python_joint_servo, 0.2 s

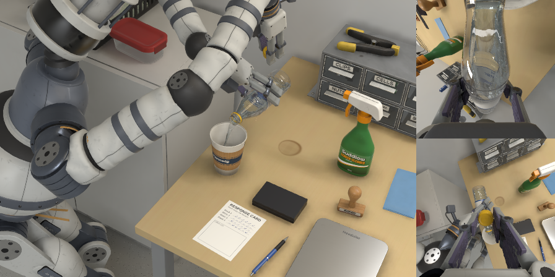R joints 144 7 97 49 -71 -95 -155, 527 -1 323, 23 29 -93, 42 -89 -17, 30. L joints 149 20 55 110 64 53 152, 549 55 135, 71 -10 -69, -51 62 -60, 57. Torso joints 371. Camera 96 -1191 1186, 18 72 -67, 97 -23 2
right.servo_j([2.512, 0.117, 1.685, 0.855, -1.239, -1.658, -2.700])
right.gripper.move(0.030)
left.servo_j([2.608, 0.357, 0.954, 1.912, 1.116, 0.918, 2.649])
left.gripper.move(0.057)
torso.move(0.371)

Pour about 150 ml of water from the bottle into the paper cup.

right.servo_j([2.512, 0.118, 1.685, 0.857, -1.239, -1.657, -2.699])
right.gripper.move(0.020)
left.servo_j([2.609, 0.356, 0.954, 1.913, 1.117, 0.919, 2.649])
left.gripper.move(0.048)
